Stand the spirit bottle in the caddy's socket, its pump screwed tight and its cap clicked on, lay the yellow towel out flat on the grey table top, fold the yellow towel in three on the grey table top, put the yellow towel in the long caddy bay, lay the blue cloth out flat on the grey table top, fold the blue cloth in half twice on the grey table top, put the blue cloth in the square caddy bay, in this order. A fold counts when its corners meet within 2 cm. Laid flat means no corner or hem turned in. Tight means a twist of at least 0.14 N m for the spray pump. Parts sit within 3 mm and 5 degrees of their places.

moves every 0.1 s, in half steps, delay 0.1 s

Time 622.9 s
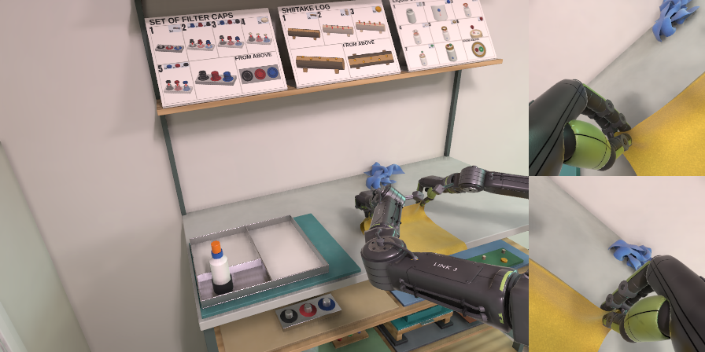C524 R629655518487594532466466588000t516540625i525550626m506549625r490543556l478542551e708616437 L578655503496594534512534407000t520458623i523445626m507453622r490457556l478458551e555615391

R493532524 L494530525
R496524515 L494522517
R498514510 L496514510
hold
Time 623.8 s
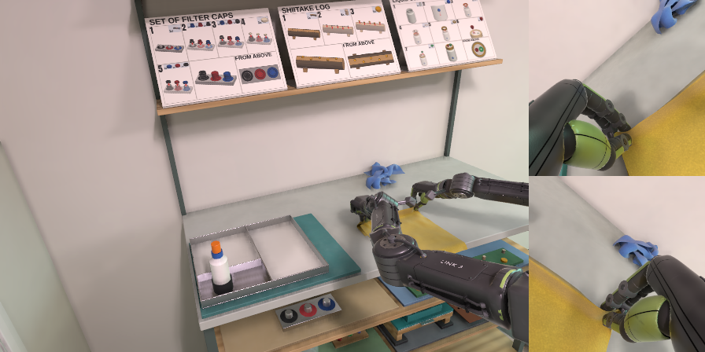C524 R627662524487594532466466587000t516540625i525550626m506549625r490543556l478542551e699618436 L576662509496594534512534407000t520458623i523445626m507453622r490457556l478458551e563617395

R493498513497500500500 L498500507
R494500514496500499500 L500500506497500500500
R497500514 L498500507497500500500
R497498511499500499500 L498498507497500500500
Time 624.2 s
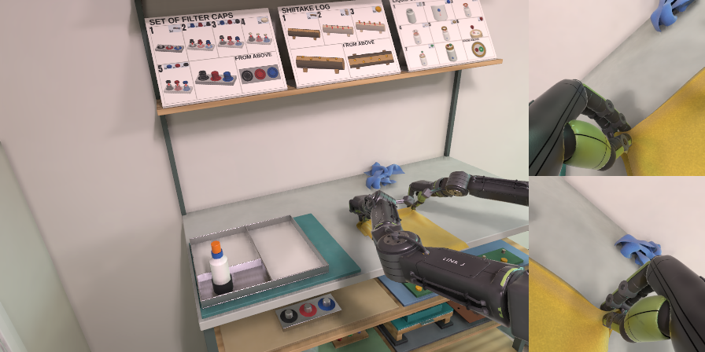C524 R626663528488595529465468588000t516540625i525550626m506549625r490543556l478542551e693616436 L575663510496595532512532406000t520458623i523445626m507453622r490457556l478458551e565616397

R500496506
hold
hold
hold
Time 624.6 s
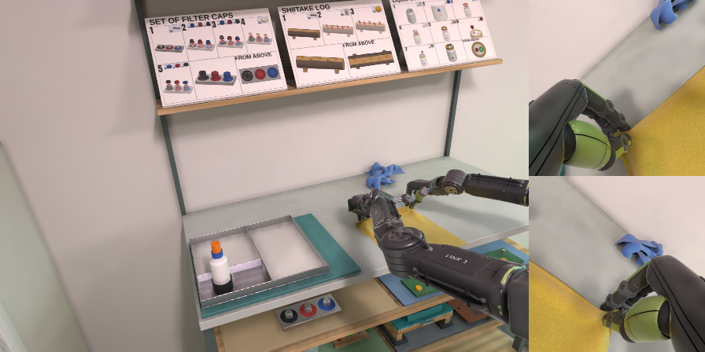C524 R625663530489595529465469589000t516540625i525550626m506549625r490543556l478542551e688615435 L575663512496595531512531406000t520458623i523445626m507453622r490457556l478458551e568615398

L503498497
R501498496
Rt503532484i494484493m499486491r499500501 Lt500473487i496518492m498508496r500500501l500500501
Rt501518492i497494497m500496495r500500503l501499503 Lt498487494i498509495m499500499r500501502l501501503
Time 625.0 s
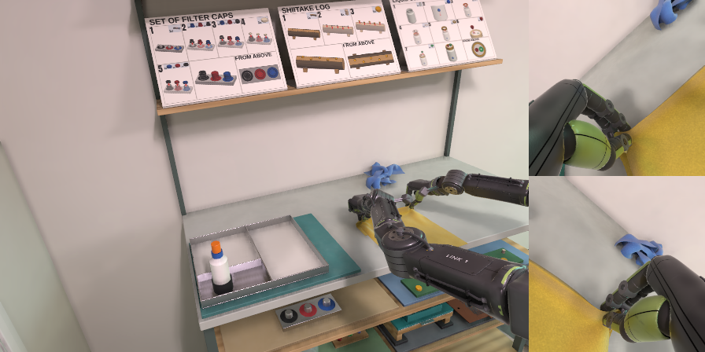C524 R625663530489595529465469589000t516540625i525550626m506549625r490543556l478542551e688615435 L575663512496595531513531406000t520458623i523445626m507453622r490457556l478458551e568615399

Rt499500498i499507500m501507499r500498508l501498507 Lt496503500i501499499m500491502r500501505l501502507
Rt499494499i500510500m501511500r500498505l500498505 Lt496509502i504496500m501486504r500502505l500502505
Rt499492500i500512500m500510501r500499503 Lt494511502i503497499m500485504
Ri500507499m500507501r500500502l500500502 Lt496508502i502497500r500500502l500500502
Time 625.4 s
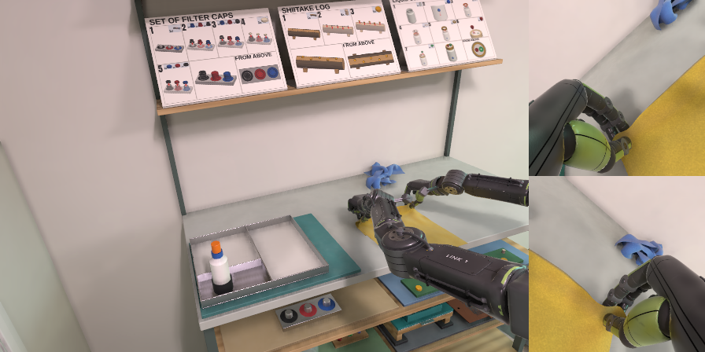C524 R625663530489595529465469589005t516537624i524557626m507557625r490541562l479540557e688615435 L575663512496595531512531406006t517463624i523441626m507443624r490459561l478461557e568615399

Rt500498500i500501499m500502500 Lt499502500i501499500m500498500r500500502
Rm500499500r500500502 Lm500501500r500500502
R503494494t500493500i500506500m500506500r500500502l500500501 L500494494t501507500i500493500m500494500r500500502l500500501
R504488493501500501500m500507500 L500486494t500507500r500500502
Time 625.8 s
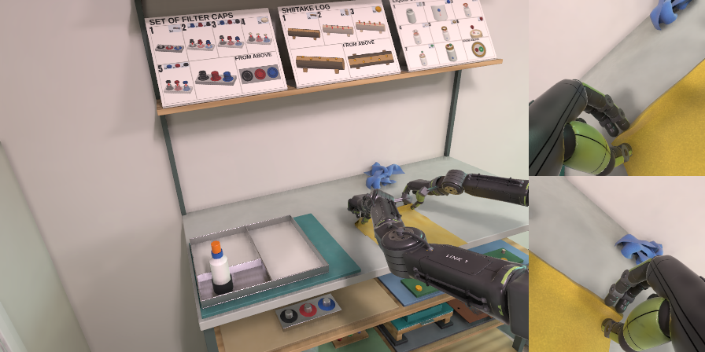C524 R625663530489595529465469589013t515533624i524561625m506561625r490541564l479540559e688615435 L575663512496595531512531406014t515467624i524439625m506439625r490459564l478460558e568615399

R509472486504500501500t500492500i500508500m500508500l500499501e534494509 L502472487506500500500t500508500i500492500m500493500
R513454473508500503500 L509454478510500502500r500501501l501500501
R518454458513500504500 L512456463513500502500m500498500r500501501
R521472447518500507500 L518470452518500502500e447516460
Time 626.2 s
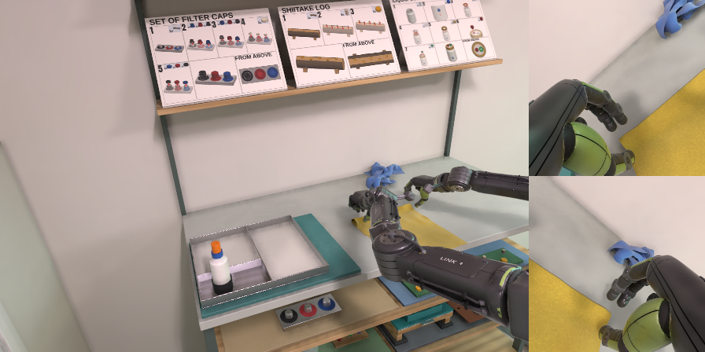C524 R627656527487593533466464587030t515525624i524570625m506570625r490541566l478539560e697614437 L576656509495593535512536407031t515476625i524431625m506431625r490460566l479461559e563615396

R522488440520500509500 L519488442521500502500
R522494431520500509500 L522496434523502503500
R524496424521500507500e570540477 L522496425523502503500
R527496418522500509500 L524498421523500503500
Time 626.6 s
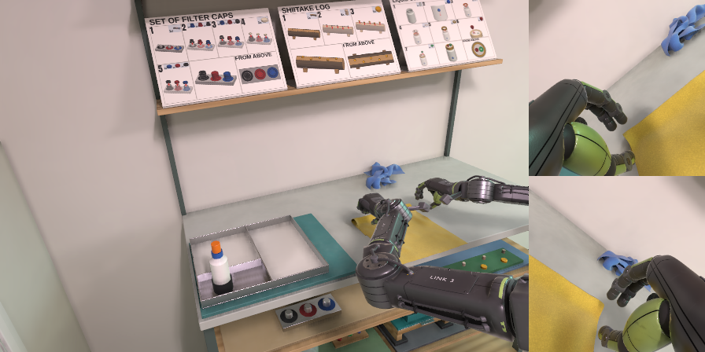C524 R632653514482586547469450581031t515524624i524570625m506570625r490541566l478539560e714621435 L580653497493586550511550414032t515476625i524430625m506430625r490460566l479461560e551621385

R527498418522498509500 L525500420524500502500
R527500418520498509500e553538466 L525502420524500502500e481544437
R527502421520500509500 L525504423523500503500
R527504424518500507500 L527506424520500503500
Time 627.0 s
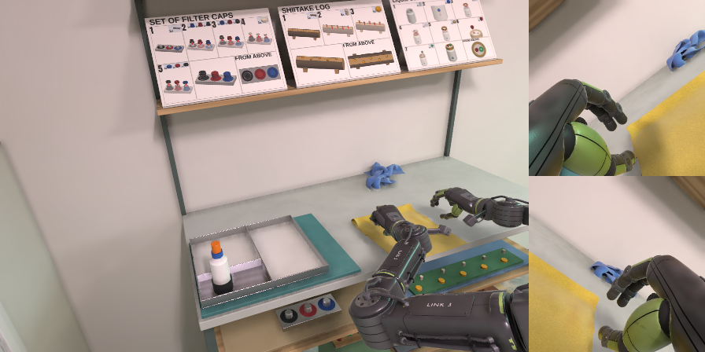C524 R637652496476576560472435571031t515524624i524570625m506570625r490541566l478539560e728630428 L585653480492576565510565425032t515476625i524430625m506430625r490460566l479461560e545631371

R530510424517500506500e540532464 L525510420517500503500
R532514418518500507500 L525512414518500502500
R531520417520500506500e537530458 L525518414518500502500e497534439
R530524421518500505500 L525524423518500505500
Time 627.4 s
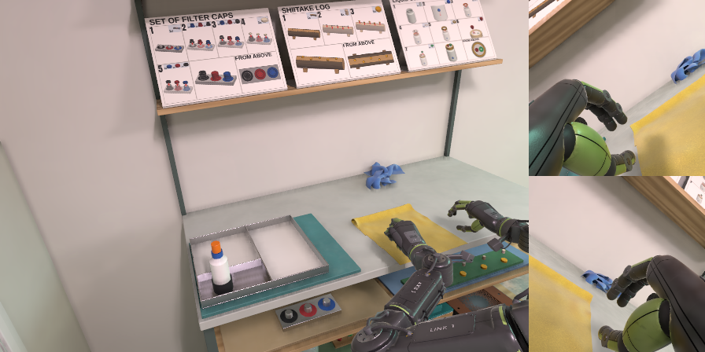C524 R644654480472566570476425561031t515524624i524570625m506570625r490541566l478539560e738637420 L590654463491566575509575435032t515476625i524430625m506430625r490460566l479461560e543640358

R525528437517502506500 L521528438518500505500
R519532454517502506500 L516532454517500503500
R510536473517500506500 L509536475516500502500
R501542496514500506500 L501540496516500502500e517518492
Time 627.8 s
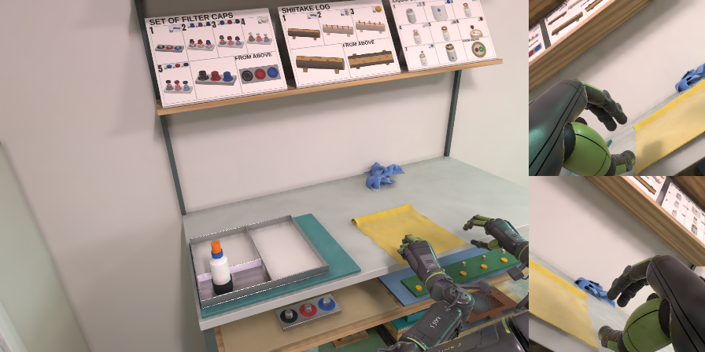C524 R648659468470555578480416551031t515524624i524570625m506570625r490541566l478539560e744643411 L594660451489555583507584445032t515476625i524430625m506430625r490460566l479461560e544646347

R496542510510500504500 L498540510513500502500
R493538515508500503500 L498536516510500502500
R496528513 L498526513
R497510503503500500500
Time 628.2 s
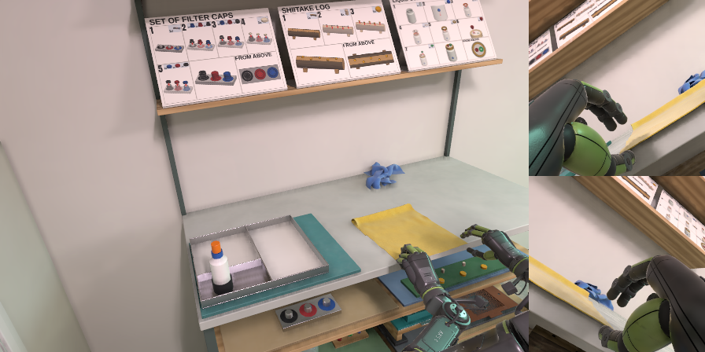C524 R647668470468548582483412544031t515524624i524570625m506570625r490541566l478539560e741647408 L594668454489548587506588453032t515476625i524430625m506430625r490460566l479461560e548650346

hold
hold
R501498499
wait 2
R501498501 L499498501
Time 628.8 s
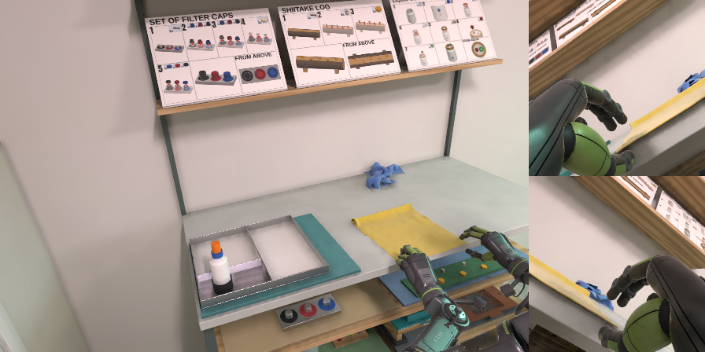C524 R647669471468547582483412544031t515524624i524570625m506570625r490541566l478539560e740648408 L594668454489548587506588453032t515476625i524430625m506430625r490460566l479461560e549651346

hold
hold
hold
R500498500 L500498500
R497498503 L499498504
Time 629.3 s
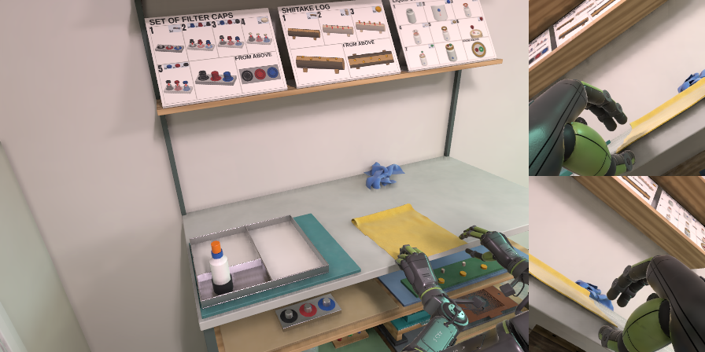C524 R647669471468547582483412544031t515524624i524570625m506570625r490541566l478539560e740648408 L594668454489548587506588453032t515476625i524430625m506430625r490460566l479461560e549651347

R496498507e494496511 L497498508
R494496508 L497498508
R494496508 L497498508
R496494507 L498496507
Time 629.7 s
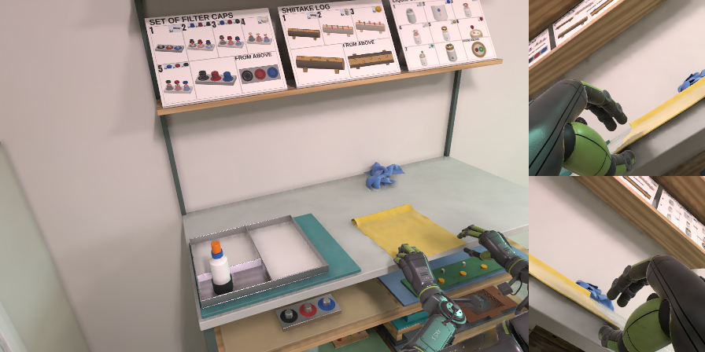C524 R646669473468547582483412544031t515524624i524570625m506570625r490541566l478539560e739647410 L593669456489548587506588453032t515476625i524430625m506430625r490460566l479461560e549651347

R498492507 L498492507
R499490504 L498488507
R500488503 L500486503
R500486500 L500486500
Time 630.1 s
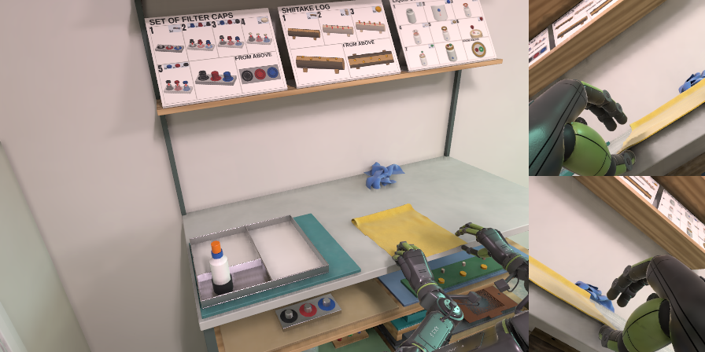C524 R646668474468547582483412544031t515524624i524570625m506570625r490541566l478539560e738647410 L593668458489548587506588453032t515476625i524430625m506430625r490460566l479461560e549651349

R501486499 L499486499
R500486497 L500488497
R501486499 L501488499
hold
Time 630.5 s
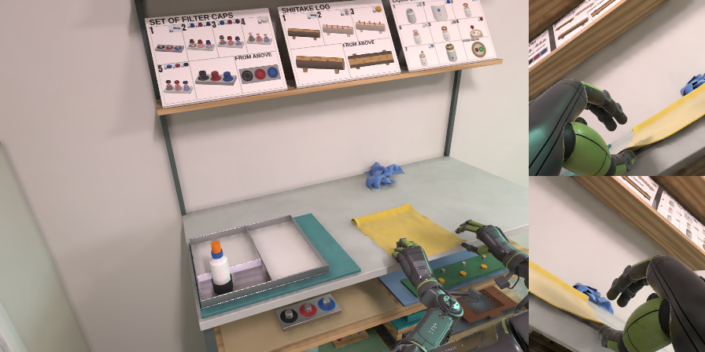C524 R645665474468547582483412544031t515524624i524570625m506570625r490541566l478539560e739646411 L592665458489548587506588453032t515476625i524430625m506430625r490460566l479461560e549650349

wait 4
R500498497 L500498497
hold
hold
hold
R499496501 L499496501
